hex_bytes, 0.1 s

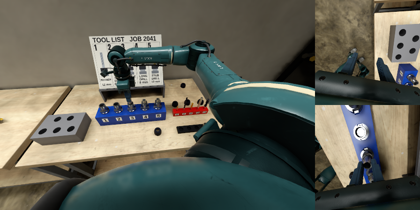R -149 364 407, 0 100 0, -10 0 99, 21. L -502 281 102, 0 100 0, 17 0 99, 50. Base. Head -40 46. Camera 1332, 0 72 70, 100 0 0

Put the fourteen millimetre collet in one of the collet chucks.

7FF801821800800800FFF8008008008008008008BF800800800800800
